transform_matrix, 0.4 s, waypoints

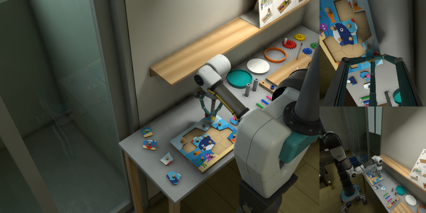R 472 -297 68, 6 -3 -100, 69 -72 6, 7, tips 0 -8 199, 10 5 199, -9 5 199. Base. Camera -224 515 1262, 54 -41 -73, -64 -77 -4
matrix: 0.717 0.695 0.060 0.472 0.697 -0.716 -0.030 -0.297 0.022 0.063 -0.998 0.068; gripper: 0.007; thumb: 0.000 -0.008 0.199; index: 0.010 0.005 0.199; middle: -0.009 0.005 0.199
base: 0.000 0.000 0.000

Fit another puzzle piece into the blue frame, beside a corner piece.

matrix: 0.941 0.337 0.033 0.440 0.338 -0.940 -0.045 -0.172 0.016 0.053 -0.998 0.068; gripper: 0.000; thumb: 0.000 0.002 0.195; index: -0.003 -0.002 0.194; middle: 0.005 -0.003 0.193
